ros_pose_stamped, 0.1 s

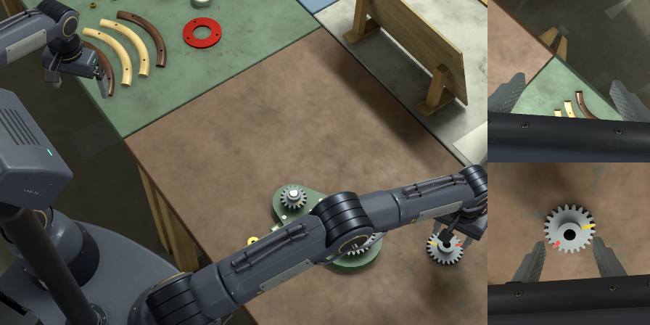R 561 -564 74, 0 0 -100, 0 100 0, 59. L 383 300 250, 0 0 -100, -26 97 0, 108. Camera -258 -590 1569, 43 30 -85, 53 -85 -4
right_pose: {position: {x: 0.5613, y: -0.5641, z: 0.0739}, orientation: {x: 0.000, y: 1.000, z: 0.000, w: 0.000}}
right_gripper: {position: 0.0590}
left_pose: {position: {x: 0.3830, y: 0.2997, z: 0.2505}, orientation: {x: 0.132, y: -0.991, z: 0.000, w: 0.002}}
left_gripper: {position: 0.1079}

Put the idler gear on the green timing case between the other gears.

right_pose: {position: {x: 0.5610, y: -0.5629, z: 0.0568}, orientation: {x: 0.000, y: 1.000, z: 0.000, w: 0.000}}
right_gripper: {position: 0.0550}
left_pose: {position: {x: 0.3831, y: 0.2998, z: 0.2504}, orientation: {x: 0.132, y: -0.991, z: 0.001, w: 0.002}}
